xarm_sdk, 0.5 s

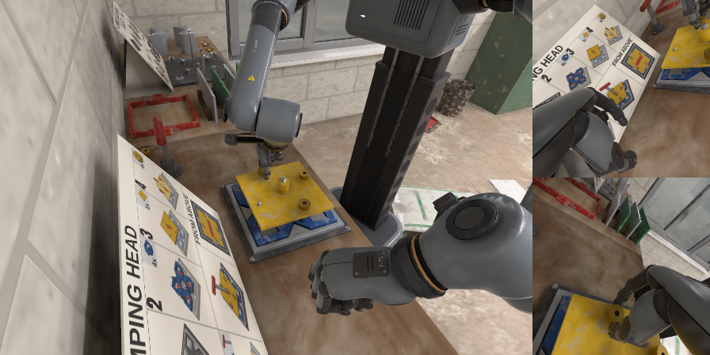R 532 -6 864, 0 0 -100, -64 -77 0, 12, tips 17 27 124, 25 67 126, 6 43 75, -13 40 66. L 686 327 915, 0 0 -100, -57 82 0, 24, tips 17 -19 124, 26 -74 125, 6 -44 75, -13 -41 66. Camera 906 402 1324, -51 -55 -66, -75 66 2
right.set_servo_cartesian([532.2, -6.4, 864.3, -179.8, 0.0, -39.7])
right.set_gripper_position(104)
right.move_thumb(16.5, 27.1, 124.0)
right.move_index(25.3, 67.2, 125.7)
right.move_middle(5.6, 43.4, 74.9)
right.move_ring(-13.1, 40.3, 66.2)
left.set_servo_cartesian([686.5, 326.5, 914.7, 179.9, 0.0, -145.2])
left.set_gripper_position(210)
left.move_thumb(16.7, -18.6, 123.6)
left.move_index(26.0, -73.7, 124.6)
left.move_middle(5.6, -43.7, 74.7)
left.move_ring(-13.1, -40.5, 66.3)

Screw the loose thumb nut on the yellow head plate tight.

right.set_servo_cartesian([534.3, -5.4, 863.6, -179.9, -0.2, -84.0])
right.set_gripper_position(0)
right.move_thumb(18.4, 45.1, 118.6)
right.move_index(23.2, 47.0, 119.1)
right.move_middle(5.6, 43.4, 70.9)
right.move_ring(-13.1, 40.3, 62.2)
left.set_servo_cartesian([686.6, 326.4, 914.6, 179.9, 0.0, -145.2])
left.set_gripper_position(213)
left.move_thumb(16.6, -18.8, 123.6)
left.move_index(25.7, -73.6, 124.6)
left.move_middle(5.6, -43.7, 74.8)
left.move_ring(-13.3, -40.5, 66.4)
